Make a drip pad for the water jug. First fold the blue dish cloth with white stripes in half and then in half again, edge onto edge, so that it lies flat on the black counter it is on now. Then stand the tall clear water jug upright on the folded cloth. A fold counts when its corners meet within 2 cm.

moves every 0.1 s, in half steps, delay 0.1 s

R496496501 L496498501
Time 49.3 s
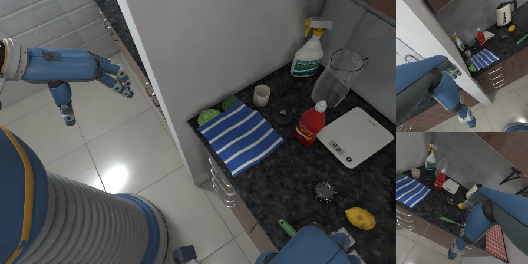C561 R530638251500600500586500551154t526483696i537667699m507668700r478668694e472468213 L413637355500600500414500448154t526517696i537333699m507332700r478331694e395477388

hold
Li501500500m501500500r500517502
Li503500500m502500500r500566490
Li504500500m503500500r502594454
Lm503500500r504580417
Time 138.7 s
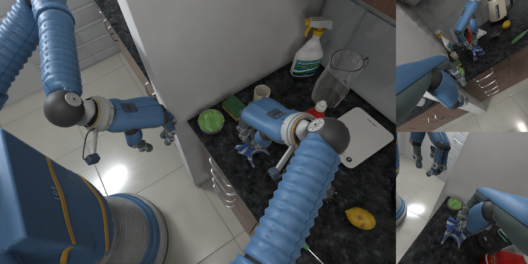C561 R526677341495600507449491586000t527563698i542584700m512584700r481569590e488616226 L450671339499600500414499448036t526457698i542395700m511394699r482435607e376594421

R479486528457500473500
R479492528458500471500
R479496528458498471500
R479500528458498471500
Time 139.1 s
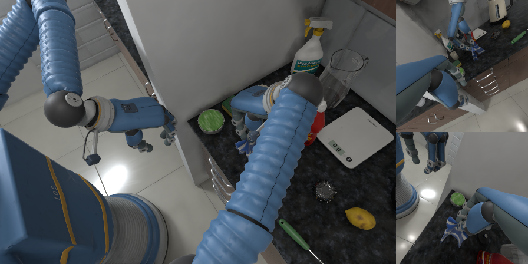C561 R524675344509598483450519584000t527563698i542584700m512584700r481569590e484604241 L450671339499600500414499448036t526457698i542395700m511394699r482435607e376594421

R481502528457498473500
R480504530455500472500
R480506530455500472500e445502637
R478506530459500473500
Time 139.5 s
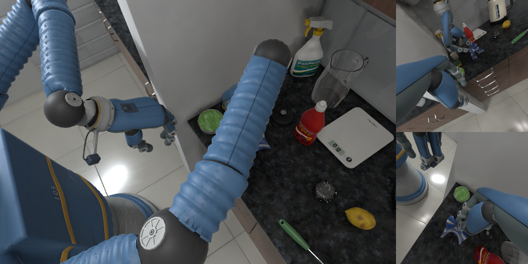C561 R522675347523589461454545576000t527563698i542584700m511584700r481569590e477598258 L450671339499600500414499448036t526457698i542395700m511394699r482435607e376594421

R483504520470498478500
hold
hold
hold
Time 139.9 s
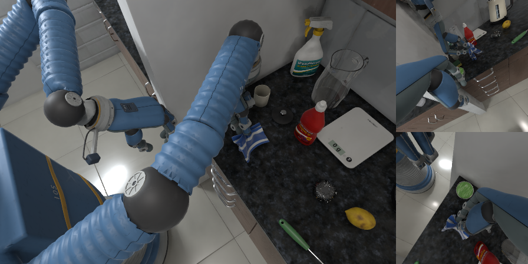C561 R521675350533577445460564566000t527563698i542584700m511584700r481569590e470597274 L450671339499600500414499448036t526457698i542395700m511394699r482435607e377594421

hold
hold
hold
hold
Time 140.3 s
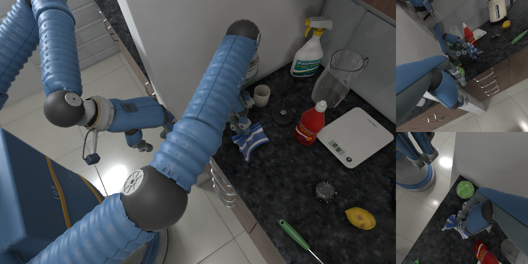C561 R521676350534576445461564566000t527563698i542584700m511584700r481569590e470597274 L450671339499600500414499448036t526457698i542395700m511394699r482435607e376594421

R497496497
hold
hold
hold
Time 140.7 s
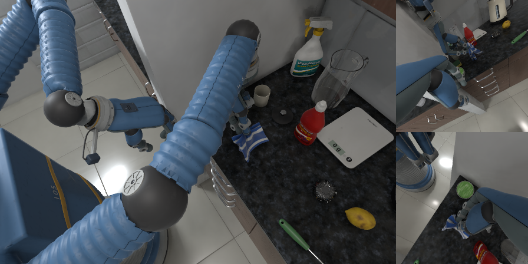C561 R521676350534577445461564566000t527563698i542584700m511584700r481569590e470597274 L450671339499600500414499448036t526457698i542395700m511394699r482435607e376594421

hold
R499522496495500497500
R502544490487500493500
R507558479484500492500
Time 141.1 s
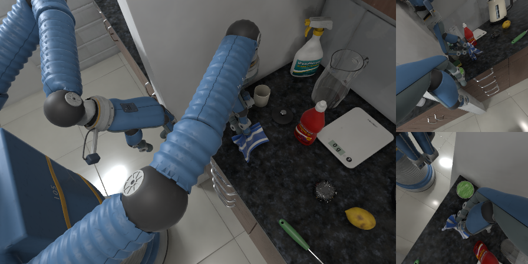C561 R521676350534576445461565566000t527563698i542584700m511584700r481569590e470597274 L450671339499600500414499448036t526457698i542395700m511394699r482435607e376594421

R514552470484500490500
R520536460487500493500
R524526454493500494500
R524524454499500498500
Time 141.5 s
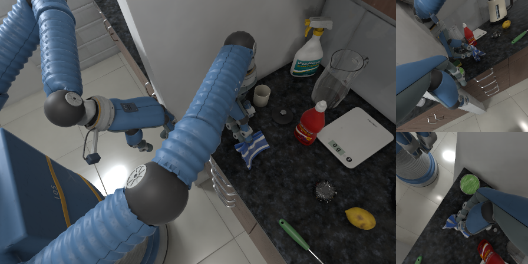C561 R523684346537570439464572560000t527563698i542584700m511584700r481569590e470600276 L450671339499600500414499448036t526457698i542395700m511394699r482435607e376594421

R518532459506500501500e529526466
R514540468511500507500
R508546477514500510500
R505534487513500507500
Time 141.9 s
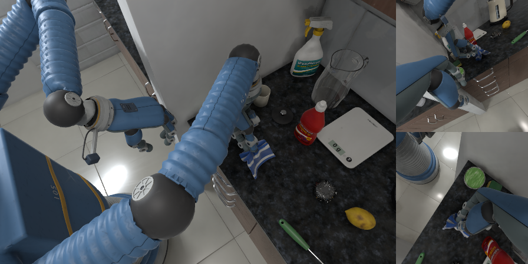C561 R527690340537570439464572560000t527563698i542584700m511584700r481569590e473601270 L450671339499600500414499448036t526457698i542395700m511394699r482435607e376594421

hold
hold
R496498499
hold
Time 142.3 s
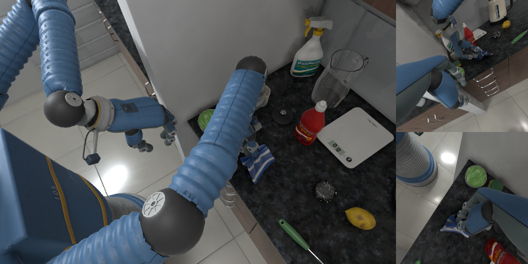C561 R528695338535574443462567564000t527563698i542584700m511584700r481569590e476602265 L450671339499600500414499448036t526457698i542395700m511394699r482435607e376594421

hold
R506500485507500504500
R515504473513500507500
R523506458518500511500
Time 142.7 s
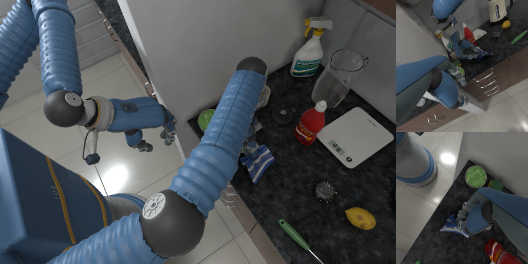C561 R528695338535575444461566565000t527563698i542584700m511584700r481569590e477602265 L450671339499600500414499448036t526457698i542395700m511394699r482435607e376594421

R524508454521500514500
R523508456523500514500
R522506460527500517500
R519506466532502520500
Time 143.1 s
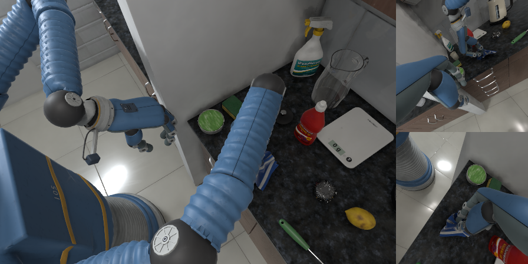C561 R532697332530583453457555571000t527563698i542584700m511584700r481569590e481603253 L450671339499600500414499448036t526457698i542395700m511394699r482435607e376594421

R516506469537502524500e532556415
R514506470541502525500e532564413
R514508470543500527500e528576414
R514510470543500527500
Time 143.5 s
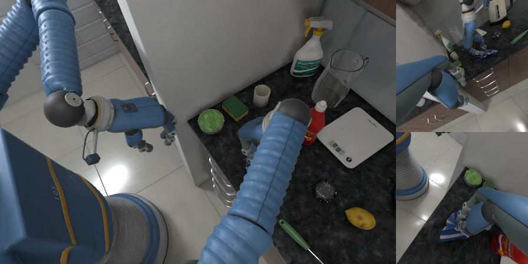C561 R534699328519594471452534580000t527563698i542584700m511584700r481569590e486609237 L450671339499600500414499448036t526457698i542395700m511394699r482435607e376594421

R513510474541500525500
R509508482531502518500
R504502491
hold
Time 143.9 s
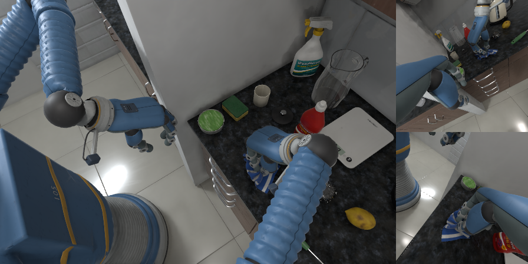C561 R536701325506599492449510585000t527563698i542584700m512584700r481569590e489619223 L450671339499600500414499448036t526457698i542395700m511394699r482435607e376595421

hold
hold
hold
R492498506501500502500
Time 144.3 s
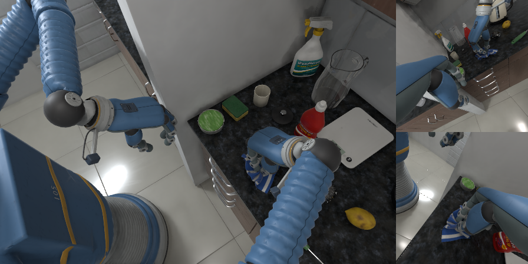C561 R536701325505600493449509586000t527563698i542584700m511584700r481569590e489620222 L450671339499600500414499448036t526457698i542395700m511394699r482435607e376594421

R488498516503500503500
R482498522505500503500
R481498526505500503500
R479496526507500504500
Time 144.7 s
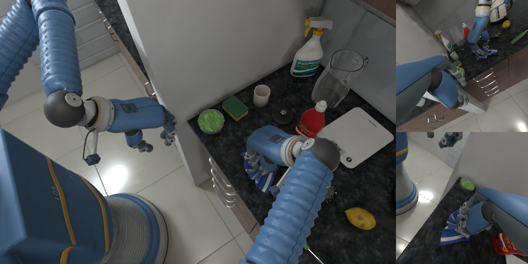C561 R534702328504600495449506586000t527563698i542584700m511584700r481569590e489621222 L450671339499600500414499448036t526457698i542395700m511394699r482435607e376594421

R480496524507500504500
R482496524507500504500
R484496523507500504500
R487496519
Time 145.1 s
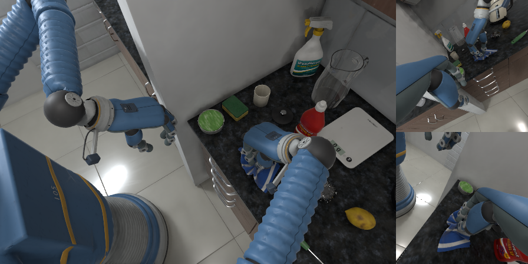C561 R531702332501600498449502586000t527563698i542584700m512584700r481569590e489622223 L450671339499600500414499448036t526457698i542395700m511394699r482435607e376594421

hold
hold
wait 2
R496498499
R496506499
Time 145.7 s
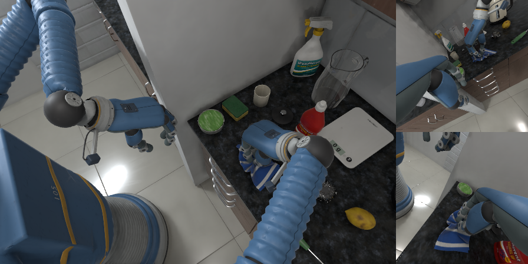C561 R530702334500600500449500586000t527563698i542584700m512584700r481569590e489623224 L450671339499600500414499448036t526457698i542395700m511394699r482435607e376594421

R496512499
R498516500
R498516500
R498512500
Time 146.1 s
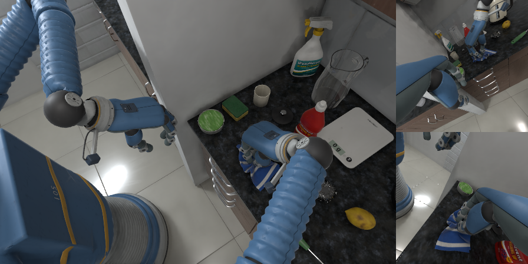C561 R530704334500600500449500586000t527563698i542584700m512584700r481569590e489623224 L450671339499600500414499448036t526457698i542395700m511394699r482435607e376594421

hold
hold
R496504499
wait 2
Rt501512496i499496499m499495497r500499501
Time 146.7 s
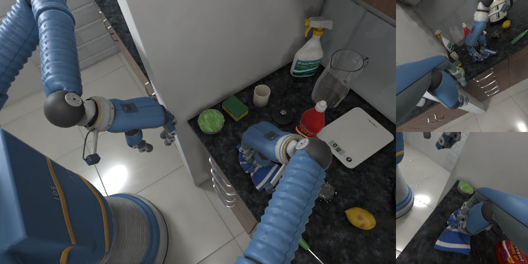C561 R530704334500600500449500586000t527563698i542584700m511584700r481569590e490624224 L450671339499600500414499448036t526457698i542395700m511394699r482435607e376595421

Rt500495499i500511501m500511500r500497507
Rt499475500i501527501m500529501r500500511
Rt499471500i501536501m500526500r500497513
Rt499469500i500529500m499525499r500498510
Rt500479499i499520498m499519498
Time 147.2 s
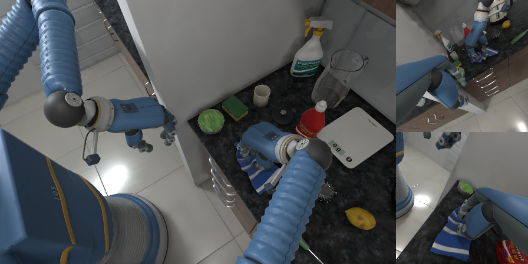C561 R530704334500600501449500586035t526544698i542605700m511606700r481567601e490624224 L450671339499600500414499448036t526457698i542395700m511394699r482435607e376595421

Rt500493500i499512498m500515499
Ri499509499m500505500
Rt500507500i500506500m500502501
Rt501518498i500494501m500494500r500500497
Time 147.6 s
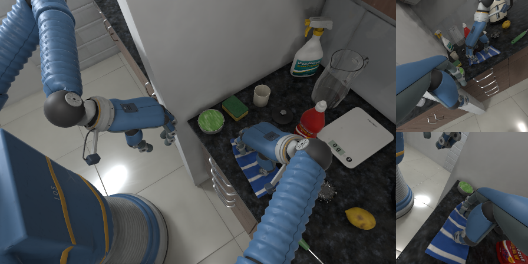C561 R530705334500600500449500586071t526528698i541625698m511625698r481565606e490624224 L450671339499600500414499448036t526457698i542395700m511394699r482435607e376595421

Rt502529495i500486500m500489498r500500495
Rt503533493i499481499m500485497
Rt502522494m500488497r500500495
Rt500508498i500492499m500493499r500501495
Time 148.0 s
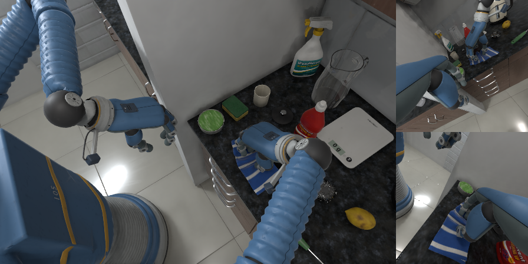C561 R530705334500600500449500586033t528555694i541614698m511614697r481565602e490624224 L450671339499600500414499448036t526457698i542395700m511394699r482435607e376594421

R498500500t499496502i501497500m500498501
R498502500t498489505i501501501m500502502r500501496
Rt499489505m500502503r500501496
Rt499491504i500503502m500502502r500501496
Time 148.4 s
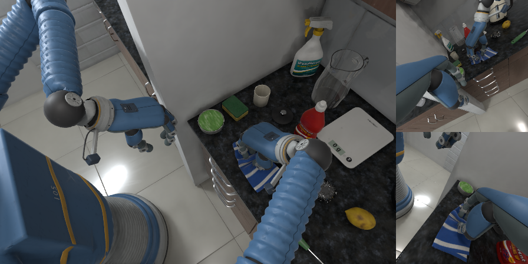C561 R530705334500600501449500586022t528560693i541607698m511608697r481566597e490624224 L450671339499600500414499448036t526457698i542395700m511394699r482435607e376594421

Rr500501496
Ri501502501r500501499
Rt500497501m500500501r500500502
Rr500499505
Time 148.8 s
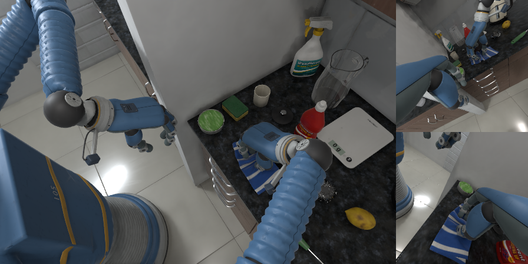C561 R530705334500600501449499586030t527552697i541607699m511610699r481567592e490624224 L450671339499600500414499448036t526457698i542395700m511394699r482435607e376594421

Rr500499506
Rt500497501r500499505
Rr500499504
Rr500499504
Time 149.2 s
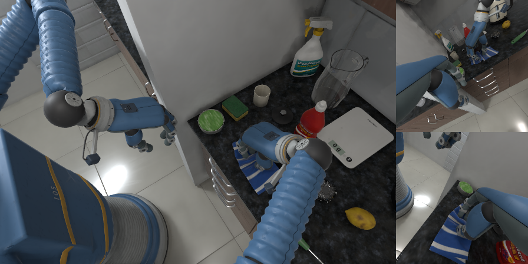C561 R530705334500600500449500586031t527551697i542608699m511609699r481566598e490624224 L450671339499600500414499448036t526457698i542395700m511394699r482435607e376595421

hold
Rt500492501i500504501m500503500r500500503
Rt500484501i500509501m500508500r500500503
Rt500479501i500512501m500511501r500500504
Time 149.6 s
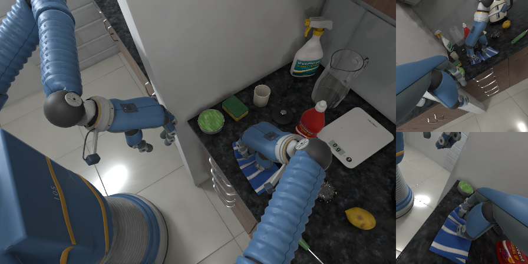C561 R530705334500600500449500586032t527550697i542608699m511609699r481565602e490624224 L450671339499600500414499448036t526457698i542395700m511394699r482435607e376595421

Rt500481500i500511500m500510500
Rt500486500i500509500
Rt500490500i500507500
R496504499t500493500m501502501
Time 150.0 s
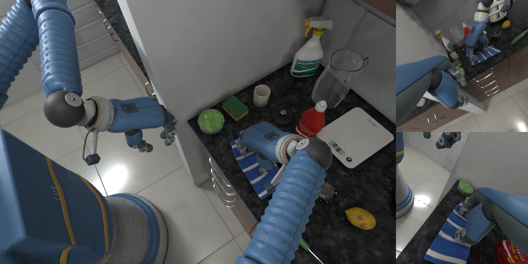C561 R530705334500600500449500586064t527530698i542619699m511620699r481565606e490624224 L450671339499600500414499448036t526457698i542395700m511394699r482435607e376595421

hold
R496502499
Rt500498500m500501500
Rt500505500i500499500m500498500r500500499
Rt500510499i500496500m500496499r500500495
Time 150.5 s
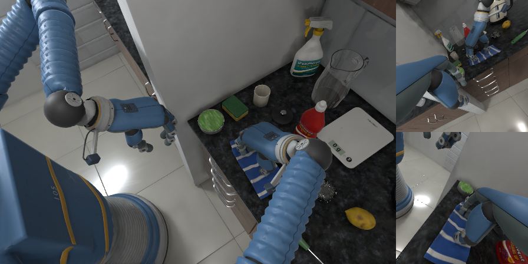C561 R530705334500600501449500586068t527527697i541622699m511621699r481565606e490624224 L450671339499600500414499448036t526457698i542395700m511394699r482435607e376595421

R496500499t501515499i500493500m500494499
Rr500500495
Rt500505500m500497500r500500495
Rt499500500i500498500m500498500
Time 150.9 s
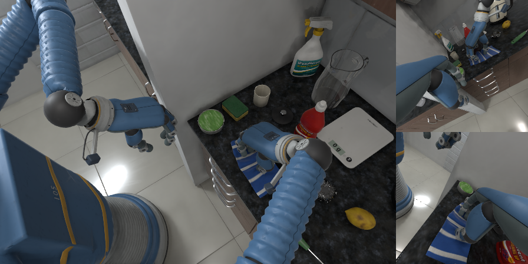C561 R530705334500600501449499586048t528541697i541616699m511615698r481565600e490624224 L450671339499600500414499448036t526457698i542395700m511394699r482435607e376594421

Rt499497500r500501496
Rt499497501m500499501r500501496
Rt500497501r500502497
Rr500500501
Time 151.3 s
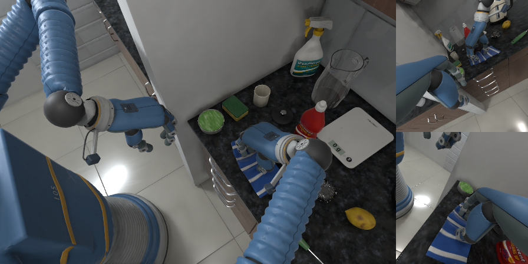C561 R530705334500600501449499586049t527539697i541615699m511614699r481566595e490624224 L450671339499600500414499448036t526457698i542395700m511394699r482435607e376594421

Rr500500504
R496496499500500500500t500498500r500499505
R496484499r500499504
R496470499t500497500i500501500m500501500r500499505
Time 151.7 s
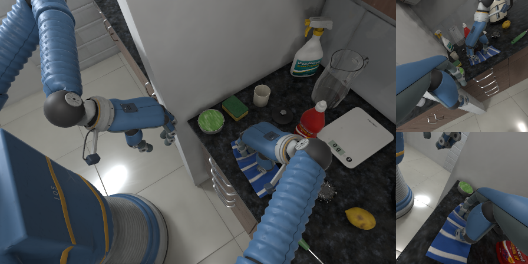C561 R530705334500600500449500586050t527538697i541615699m511613699r481566599e490624224 L450671339499600500414499448036t526457698i542395700m511394699r482435607e376594421

R497456503t500496500m500503500r500499507
R497450512
R505458530
R514472549
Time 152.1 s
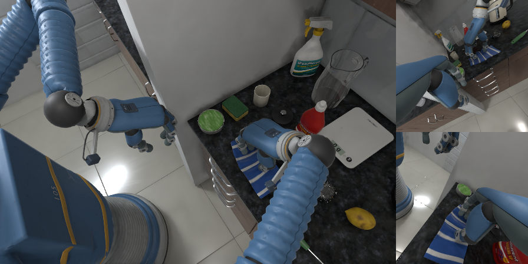C561 R530699334500600501449499586056t526534697i541616699m511616699r481565606e489622224 L450671339499600500414499448036t526457698i542395700m511394699r482435607e376594421

R523484566
R525492572
R525494574499500498500
R523494572
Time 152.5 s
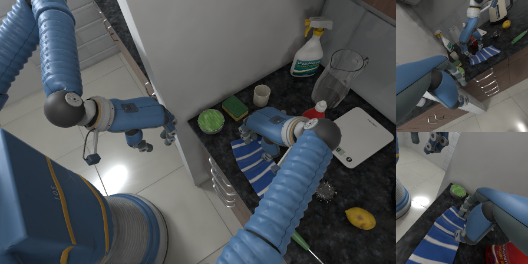C561 R534696344499600501449499586057t526534697i541616699m511616699r481565606e489622236 L450671339499600500414499448036t526457698i542395700m511394699r482435607e376594421

R515496553
R508498533
hold
R498498501
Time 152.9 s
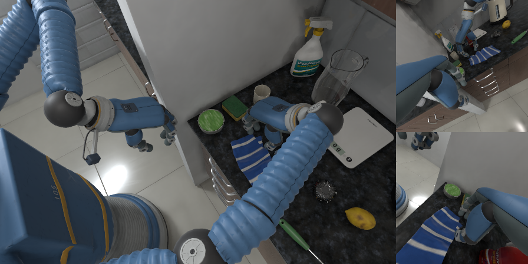C561 R537696352499600500448499586057t526533697i541616699m511616699r481565606e486624251 L450671339499600500414499448036t526457698i542395700m511394699r482435607e376594421

hold
hold
R514502495501500494500
R532508489500500492500
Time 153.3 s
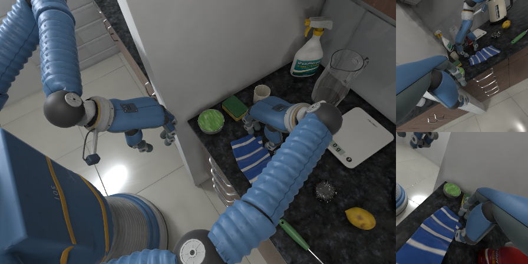C561 R538696352500600500449500586057t526533697i541616699m511616699r481565606e486623251 L450671339499600500414499448036t526457698i542395700m511394699r482435607e376594421

R548514483501500488500
R548518481501500488500
R537520485500500490500
R521520489
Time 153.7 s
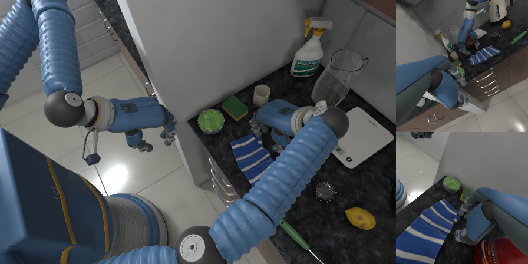C561 R545699350505600501448502586057t526533697i541616699m511616699r481565606e486625253 L450671339499600500414499448036t526457698i542395700m511394699r482435607e376594421

R510520494
R501520496
R497514497
hold
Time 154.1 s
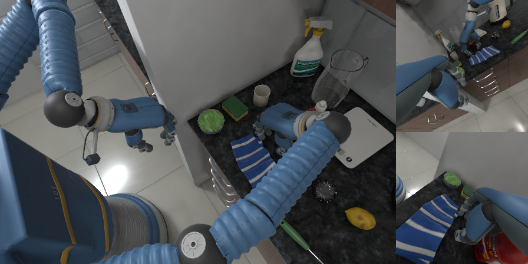C561 R548703349507600501448503586057t526533697i541616699m511616699r481565606e486627254 L450671339499600500414499448036t526457698i542395700m511394699r482435607e376594421

R494500499
R494496499500500498500
hold
hold
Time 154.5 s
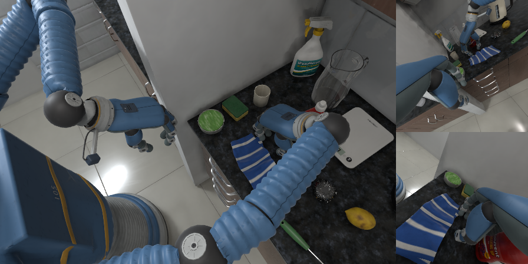C561 R548704349508600501448503586057t526533697i541616699m511616699r481565606e486627253 L450671339499600500414499448036t526457698i542395700m511394699r482435607e376594421

hold
R494498499
hold
R494500499
R496500499
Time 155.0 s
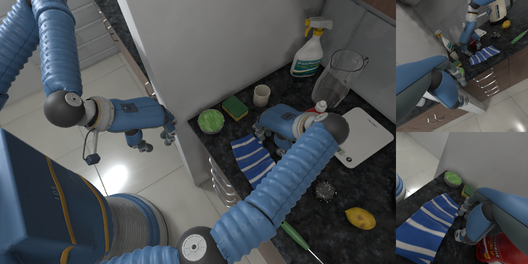C561 R548704349508600501448503586057t526533697i541616699m511616699r481565606e486627253 L450671339499600500414499448036t526457698i542395700m511394699r482435607e376594421

hold
hold
R494498499t500500501i500500501
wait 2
Ri501501500
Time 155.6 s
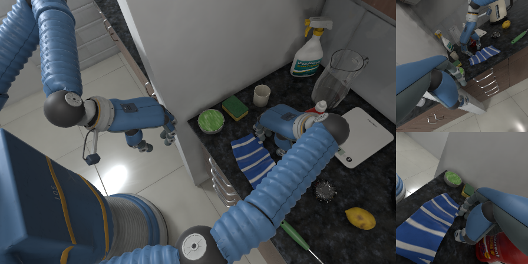C561 R548704349508600501448503586057t526533698i541615700m511616699r481565606e486628253 L450671339499600500414499448036t526457698i542395700m511394699r482435607e376594421

R494498500
R488500505
R483500512i500502500
R477498519
R476498521
R474500522
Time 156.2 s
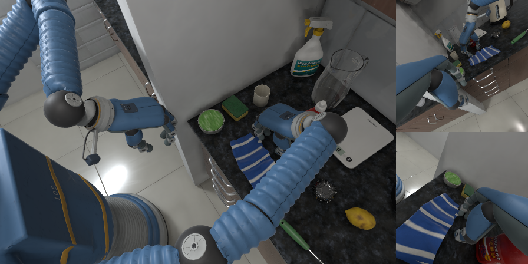C561 R547704351508600501449503586056t526533698i542615699m511616699r481565606e486627253 L450671339499600500414499448036t526457698i542395700m511394699r482435607e376594421

R474500520
R472500520i500503501
R473498518
R473500518
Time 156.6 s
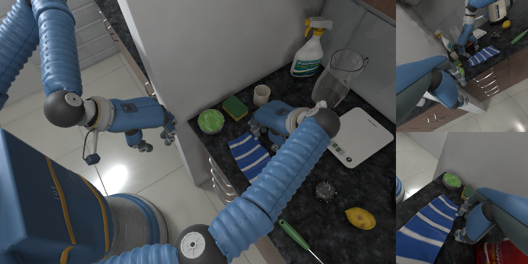C561 R544704354508600501449503586056t526533698i541614699m511616699r481565606e486626254 L450671339499600500414499448036t526457698i542395700m511394699r482435607e376594421

R473500518i501504501
R478500513i501504501
Ri501505501
hold
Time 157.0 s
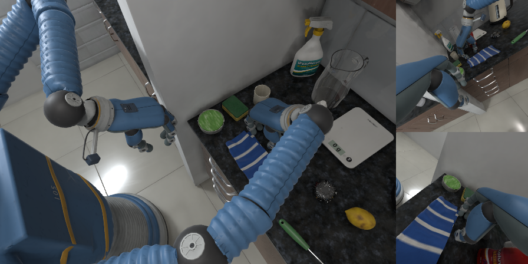C561 R541704357508600501449503586056t526533698i542615700m511616699r481565606e486625253 L450671339499600500414499448036t526457698i542395700m511394699r482435607e376594421

hold
hold
R494482499t500504500i500499500m500496500
R493468494t500505499i500498500m500498500
